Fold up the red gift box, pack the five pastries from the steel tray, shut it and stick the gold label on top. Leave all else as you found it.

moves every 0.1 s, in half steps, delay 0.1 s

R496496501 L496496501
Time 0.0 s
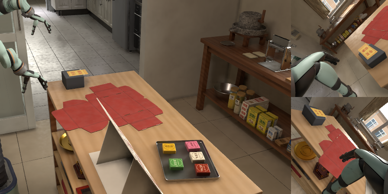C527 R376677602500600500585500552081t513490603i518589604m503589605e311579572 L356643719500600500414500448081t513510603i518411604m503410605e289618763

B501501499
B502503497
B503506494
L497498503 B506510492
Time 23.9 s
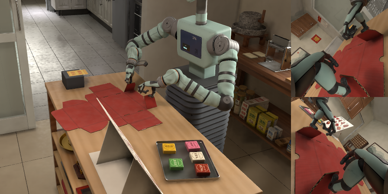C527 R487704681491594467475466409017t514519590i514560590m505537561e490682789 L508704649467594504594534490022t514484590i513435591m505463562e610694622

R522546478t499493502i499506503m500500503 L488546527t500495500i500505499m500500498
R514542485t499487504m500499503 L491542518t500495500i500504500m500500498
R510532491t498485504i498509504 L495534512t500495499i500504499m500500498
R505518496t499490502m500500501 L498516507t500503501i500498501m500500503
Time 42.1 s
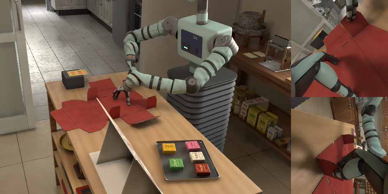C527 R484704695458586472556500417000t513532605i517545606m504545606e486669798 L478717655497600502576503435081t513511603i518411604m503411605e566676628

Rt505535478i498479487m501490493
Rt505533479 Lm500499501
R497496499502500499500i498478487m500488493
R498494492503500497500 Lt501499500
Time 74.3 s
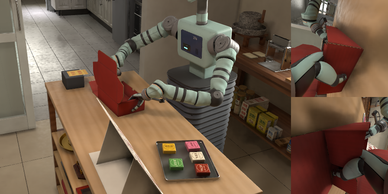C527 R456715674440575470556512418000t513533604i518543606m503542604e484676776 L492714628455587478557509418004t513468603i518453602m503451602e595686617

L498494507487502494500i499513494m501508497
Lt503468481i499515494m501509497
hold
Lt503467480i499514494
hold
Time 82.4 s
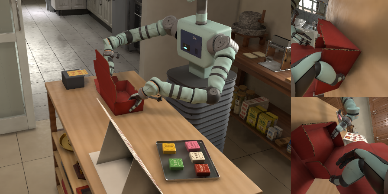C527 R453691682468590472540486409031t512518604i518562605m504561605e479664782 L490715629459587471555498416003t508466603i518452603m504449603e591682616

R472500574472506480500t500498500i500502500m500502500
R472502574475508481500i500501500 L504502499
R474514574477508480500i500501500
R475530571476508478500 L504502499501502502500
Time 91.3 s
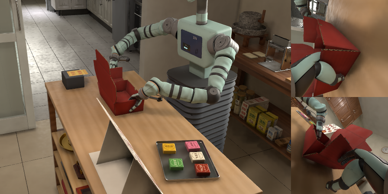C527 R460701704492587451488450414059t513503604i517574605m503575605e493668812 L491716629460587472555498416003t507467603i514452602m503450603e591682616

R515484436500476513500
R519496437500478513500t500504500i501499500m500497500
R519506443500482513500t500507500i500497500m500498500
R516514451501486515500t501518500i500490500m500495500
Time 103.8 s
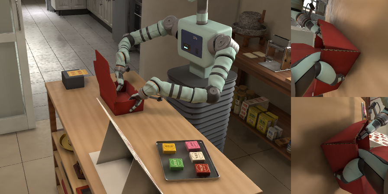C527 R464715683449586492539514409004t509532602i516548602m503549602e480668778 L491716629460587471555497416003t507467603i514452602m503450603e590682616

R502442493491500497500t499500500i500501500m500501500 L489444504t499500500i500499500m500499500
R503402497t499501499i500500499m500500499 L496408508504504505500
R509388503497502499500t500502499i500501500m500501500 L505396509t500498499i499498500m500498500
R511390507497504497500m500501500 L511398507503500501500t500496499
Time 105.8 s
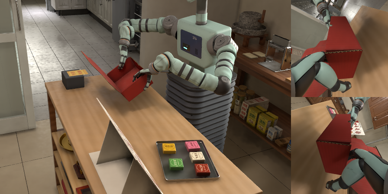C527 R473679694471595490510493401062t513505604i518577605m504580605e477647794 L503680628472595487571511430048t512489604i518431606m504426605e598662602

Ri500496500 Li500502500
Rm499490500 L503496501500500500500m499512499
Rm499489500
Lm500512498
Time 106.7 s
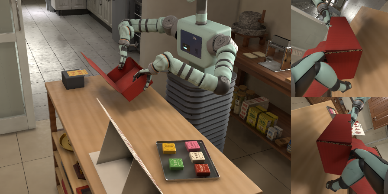C527 R472680694471595490510493401060t513505604i518575605m504579606e477647794 L502680629472595487570511430047t512490605i518432605m504428605e597662603

Rt500512499i499489500m500494499 Lm499510498
Rt500495500i500497500m499492500
R499498503m499492500
R487508498i500497500m499490500 L491508490498496501500i500500501
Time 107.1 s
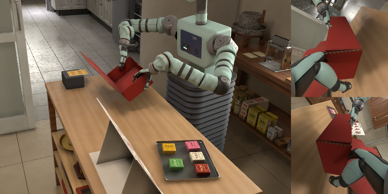C527 R473680694471595490510493401048t513516604i518574605m504579605e477647793 L502680629472595487570511430048t512490604i518432605m504428605e597662603

R472520492m499489500 L475522481
R465526488i499495500m499488499 L467528477
R462528487m499486499 L465528478m499512498
R462528487i499494501m499485499 L468526479
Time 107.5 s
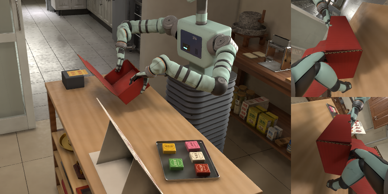C527 R468684691471595490510493401057t513507604i518575605m504578606e477650791 L497684626472595487571511430049t512490604i518431606m504427605e594664604

R465528488m499485499 L468526479
R465528488i499494500m499484498 L468526479m499513497
R463528489m499484498 L470528478
R470526493i500494500m499483498 L477528482m499514497
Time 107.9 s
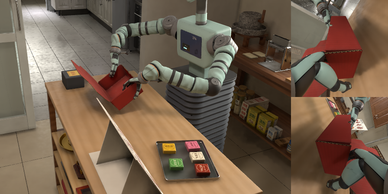C527 R460690688472595490511493401055t513507604i518573606m504576606e477655787 L489691623472595487571511430049t512490604i518431606m504426605e587667608

R483526499m499483497 L487524487
R497520505i500495500m499483497 L502520493i499502499m499515497
R510514511m499483497 L516514499m499516497
R518510515m499483497 L524510503
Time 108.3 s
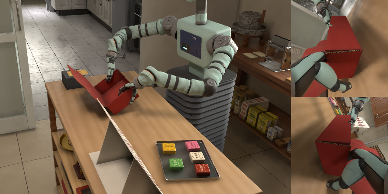C527 R456696686472595490511492401054t513507604i518571606m503574605e477658785 L485697621472595487571511430050t512490604i518430605m504426605e584669610

R518512517 L526508502i500502500m499516497
R516514516 L523510501m499517497
R516514516i500497499m500482496 L521512501
R516516516 L521514501i500503500m500518497
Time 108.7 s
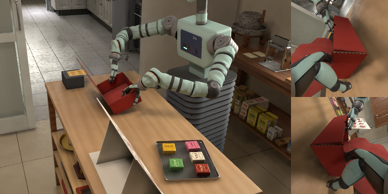C527 R460699688471595489511492401053t513507604i518571606m503574605e478660787 L490699623472595486571511430050t512490604i518430605m503426605e589671610

R514518517 L521512501
R513518515i499498500m500482497 L521514501m500519497
R513518515i499499501 L521516500
R508514512 L514510498
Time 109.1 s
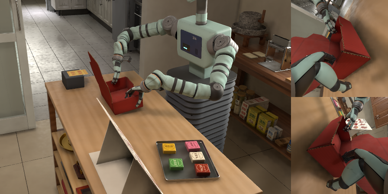C527 R464702689471595489511492401053t513507604i518570605m503573605e480662790 L494703625472595486571511430049t512490604i518430605m504426605e593674609

Ri500499500 Li500503500m499520496
Rm500481497
R496500508i500499500 L506498492m499520496
Li500503500
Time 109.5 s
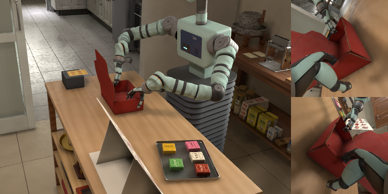C527 R466704690471595489511492401053t513507604i517571605m503574605e480663790 L495704626472595487571511430049t512490604i518431605m504426605e594675609

Ri500499500m500480496
R499502503i500499500 L501500497m499521495
R503504495 L499502503
R506504487m499480496 L497502509
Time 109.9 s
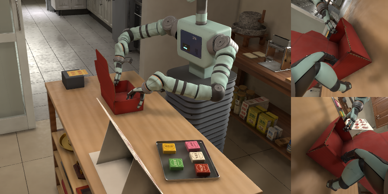C527 R466704690471595489511492401053t513507604i518571605m504573605e480663790 L495705626472595487571511430048t512490604i518432605m503428605e594675610

R509498482i500501500 L496498514i500499500m500517496
R508472487m500487497 L498476513i500498500m501512497
R508440498m500493498 L501450510m500507498
R513418513499506496500t500499500i500501500m500499500 L508432504502498499500i500498500m500501499
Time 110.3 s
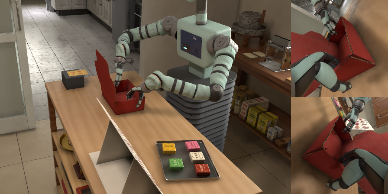C527 R467702686471595490510493401046t513507604i518571605m503560603e479663786 L494703629472595486571511431041t512490604i518433605m503441603e592675610

R518412528495512491500t500501500i500499500 L516422499504496499500i500499500m500499500
R523422545493518485500t500498500i500502500m501505501 L536422488510490497500t500503500i500497500m500494501
R529438558492522482500t500501500i500499500 L554428478516484493500t500500501i499500500m501498501
R532446565491526480500t500497500i500503500m500500499 L565434468522482491500t500505500i500495500m500498500
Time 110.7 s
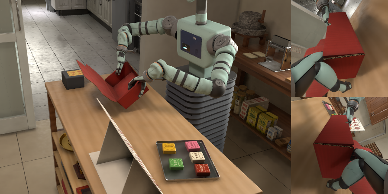C527 R471686691476597489501489401052t513507604i518572605m504570605e478653792 L497688629474596489574512434048t513491604i518431605m503430605e594666605

R531448568491528478500 L574440461524478490500t500503500i500499500
R526448574491530478500t500496500i498496501m497485500 L577442452522476489500t500506500i498503501m497513501e568462478
R503498501500500500500i495484504m494474501 L503498501500500500500t500506500i495511504m494521502e496502501
R487516481502492508500i491473507m488465503 L479518507495504504500i489522507m490531505
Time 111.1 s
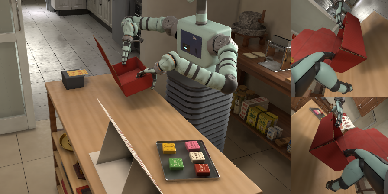C527 R480674703490598485482484403081t513504604i526598599m514603600e482643805 L512675626482598502582516445081t512495605i527405599m512397601e606658600

Ri494477503m492466498 L492504494t500502500i492519504m493529501
Ri496482501m495470496 Li495516502m494527499
Ri496482501m496468496 Li496517502m496528498
Ri497482501m496468495 Li496517501m496529497
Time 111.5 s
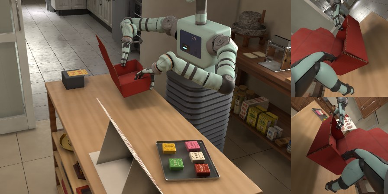C527 R479677699488598486489485402069t513502604i518581605m506586605e480646801 L508678629481598500579516441073t512499605i518417605m506410605e602659601

Ri497482501m496467494 Li496518501m496530497
Ri498482501m497466494 Lm496531496
R490498514i498482500m497465493 Li497518501m496532496
Ri498482500m497464492 Lm496533496
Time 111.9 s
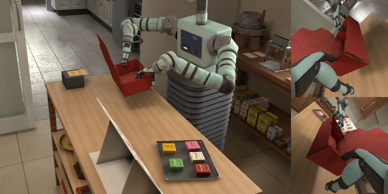C527 R480677699488598486489484402067t513502604i517578605m505584605e480646801 L508677629480598501579516440071t512499605i518419605m505412604e602659601

Ri498482500 Li497519501m496534495
Ri498482500m498463491 Lm496535495
Li497519500m497535494
Rm498463491 Lm497536494
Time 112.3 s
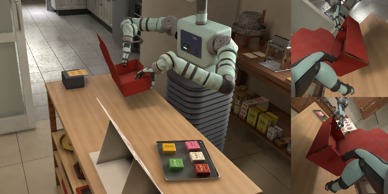C527 R480677699488598485490484402066t513502604i517577605m504583605e480646801 L508677630480598501578516440070t512499605i518420605m505413605e602659601

Rm498463491 Li498519500m497536494
R488500514 L505502477t500498500i499510501m496518500
R477516507501506502500i499482499 L498516473498488501500t500497500i500506501m498507501
R464532499501504502500i499482499 L488532470498486501500t500492501i500508501m498506501
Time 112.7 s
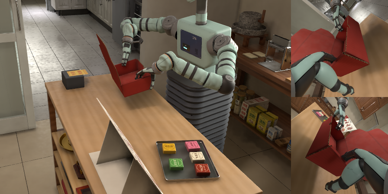C527 R479677698488598485490484402065t513502604i517577605m504582605e480646800 L508678630480598501578516440070t512499605i518420605m505413605e602660601

R458538495500504500500 L482540472501486502500t501488500i498515501m498511501
R458540495500502500500i500488499 L481542475501486502500t501489500i497518502
R458540495501502502500 L482540476501488502500
R460538494501502502500i500492500 L484540476501488502500t500510499i497510502m497519501
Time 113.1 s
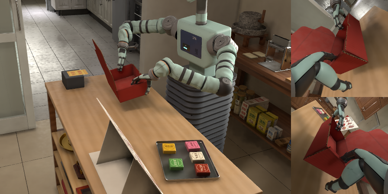C527 R473685695489598485492484402058t513502604i517570605m503575605e480652797 L503687627481598499581516444066t513488605i521414603m508406604e599664603

R460538494501502502500i500494500 L484540476501488502500i497512502m497521501
R460538494501502502500i500496500m499472491 L484540478501488502500i496514502m496522501
R462538493501500502500i500498500m500473491 L489536478i496516503m495523501
R467536496i501500500m500474492 L494530483499492503500i495517502m494525500
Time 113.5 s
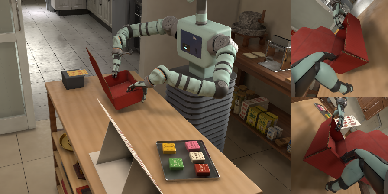C527 R465694691490598485495484401057t513502604i517568606m502574605e479658793 L498696625481598499584516447073t513497604i522415604m509407604e596669606

R480528504i500502500 L504522486i495518502m494527499
R494520513i500503500 L513518489i495518501m494527498
R501516516i500503500m500474493 L518514490500494500500i495518501m495527498
R504514518i500503500 L520512489m495529497
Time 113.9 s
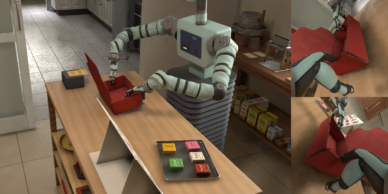C527 R462700689490598485497484401059t513502604i517571606m502576605e480662790 L497702625480598498584517448070t513498604i519420605m506412604e596672607

R504514518i500503500m500473493 L520514489i497517500m496530496
R504516518i500503500 L518514490m496531495
Ri500502500m499470493 L513508487m497532495
Ri500502500 Li498514500m498532495
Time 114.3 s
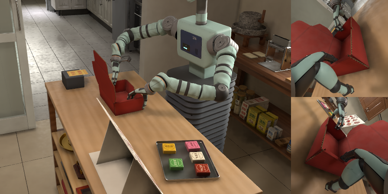C527 R465704690489598484497484401063t513502604i517575606m504579605e481664792 L499705626480598499584517448065t513498604i517424605m504416604e599674608

Rm498468492 Lm499533495
Li499512500m499533494
R491502511m499466492 L508500485i499510499m499533493
R496502501i500499500m499465491 L503500495i500509499m499533493
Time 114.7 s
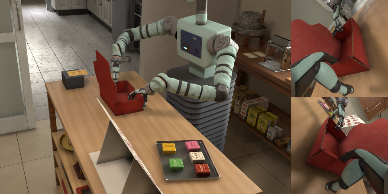C527 R465704690489598484498484401065t513502604i518577606m504581605e481664792 L499705626480598499584517448062t513498604i516427606m503420605e599674608

R503500489 L498500507i500508500
R506500481 L495500516i500504500m500530493
R508500480500504500500 L494500519i501496500
R505500490m500481494 L495500510i501491500
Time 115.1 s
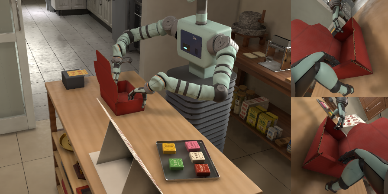C527 R467704686489598485496484401057t513502604i518576606m502566603e481665789 L498705629480598498584517449052t513498604i516435606m502433604e597675609

Rm500489497 L501500502i501490500m500512496
Rm499494499 Lm500507498
Rm500497500 Lm501504499
Rm500501501 Lm501503499
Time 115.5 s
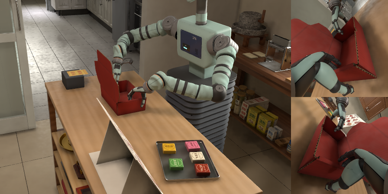C527 R467704685489598484496484401053t513502604i518576606m501558602e481666787 L497705631480598498585517450052t513498604i517425606m501441602e596675609

Rm500503501 Lm501501500
Rm500506502 Lm500499501
Rm500508502 Lm500497501
Rm500509502 Lm500495501
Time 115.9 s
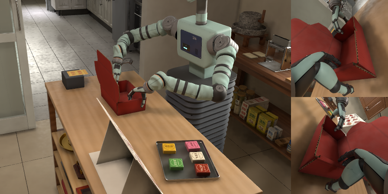C527 R467705685489598485495484401055t513502604i518576606m501563604e481666787 L497705631480598498585516450054t513498604i517424606m502440603e596675609

Rm502510501 Lm500493501
Rm502508500 Lm501489502
Lm501489501
Ri500501500m501503500 Lt499498501i501501500m501494501
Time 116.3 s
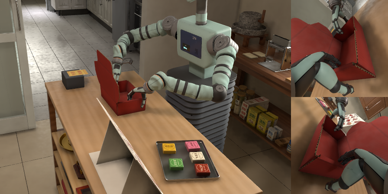C527 R467705685489598485495484401061t513502604i518576606m503574605e481666787 L497705630480598498585516451058t513498604i517424606m502431605e596675609

Rt500496500i500504500m500505500 Lt499504501i501496500m501492500
Lt500504500i500495500
hold
Lt500502500i500497500m500497500
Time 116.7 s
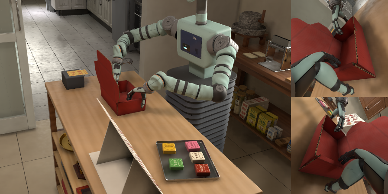C527 R467705685489598485495484401068t513499604i518579606m503579605e481666787 L497705631480598498585516451067t512501605i518421606m504421606e596675609

Rt500495500i500505500m500505500 Lt500505500i500495500m500495500
hold
hold
Ri500501500m500502500 Lt500502500i500499500m500498500
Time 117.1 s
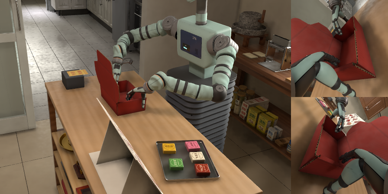C527 R467705685489598485495484401079t513493604i518585606m503585605e481666787 L497705631480598498585516451079t513506605i518414605m504415606e596675609

Rt500496499i500504499m500505500 Lt500504499i500496499m500495500
Lt500504499
hold
hold
hold
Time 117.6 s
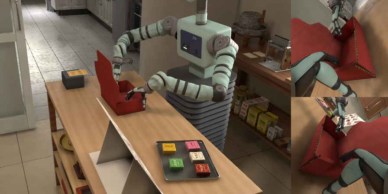C527 R467705685489598485495484401081t513490603i518588605m503589605e481666787 L497705631480598498585516451081t513510603i518411604m504411606e596675609

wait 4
R503496503
hold
hold
R503464501t500501500i500499500m500499500 L504464501t500499501i500502501m500501500
R503432503t500502501i500498501 L506432500t500497501i500505502
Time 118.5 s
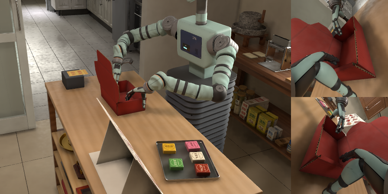C527 R467704685489598484495484401081t513490603i518588605m503589605e481666788 L497705631480598498585516451081t513511603i518411604m504411606e596675609

R507422515500502500500t500509502i500494501m500495500 L514422498502498499500t500493502i500507502m500502500
R514424529499504496500t500506501i500497500 L525424492504498499500t500495501i500505501m500504500
R522430548498508494500m500495500 L544430486506496498500t500496501i500503500m500504500
R527440563499512492500t500502500i500501500m500499500 L560438483508494498500t500496500i500502500m500504500
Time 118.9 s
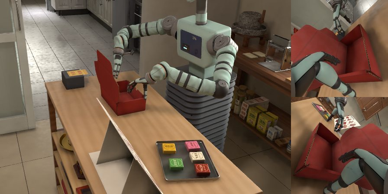C527 R468689688489598484493483402075t513496605i518582606m503585605e479656791 L500690629480598499586517452077t513505605i518417606m504413606e598667604

R531446568499512492500t500507501i500497500m500498500 L567442480510494497500i500503500m500504500e555468480
R531448570498512492500t500504500m500495500 L570444477509494495500m500504500e558468483
R530448572497512490500 L570446475509494495500t500497499i500502499m500504499
R528452567499512490500t500501499i500498499m500495500 L564450477509494495500i500502500m500504500
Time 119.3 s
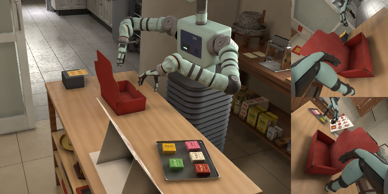C527 R475677703492598483483482403067t513501605i517579606m503582605e482645806 L514677625482598503589517457069t513501605i518421606m504418606e610659599

R517470541500508494500t500501500i500499500m500499500 L540468487505496496500t500501500i500498500m500501500
R507490515t500507500i500496500m500497500 Lt500495500i500503500m500503500
Rt500501500i500499500m500499500 Lt500498500i500501499
Rt500506500i500496500m500497500 Lt500497500i500499500m500501500
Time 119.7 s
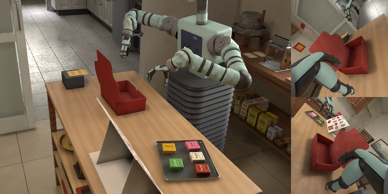C527 R479670712496598483477482404062t513504605i517577606m503578605e488635815 L523670622484598507590517460065t513499605i518421606m504421605e618653598

Rt500497500i500501500m500499500 Lt500501500i500500499m500501500
L505496503i500501500
Rm500501500 L507496502
R503496503 L507496502
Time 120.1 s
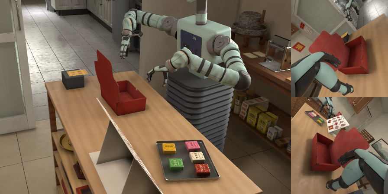C527 R478671712496598483477482404059t513504605i517576606m503576605e488635815 L522671622484599507590517460061t513497605i518423605m504423605e618653598

hold
hold
B500501499
R503496501 B504509491
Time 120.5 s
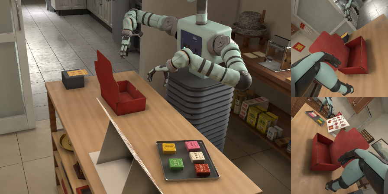C527 R479671712496598483477483404061t513503605i517576606m503577605e488635816 L523670622484599507590517460061t513498605i518423605m504424605e619653598

B511520479
B516528471
B515528472
B509519482
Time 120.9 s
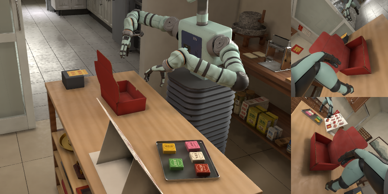C527 R479670711495598483472482406061t513503605i517576606m503577605e493635812 L518670619485599507588517455061t513498605i518423605m504424605e612653588

hold
hold
hold
hold
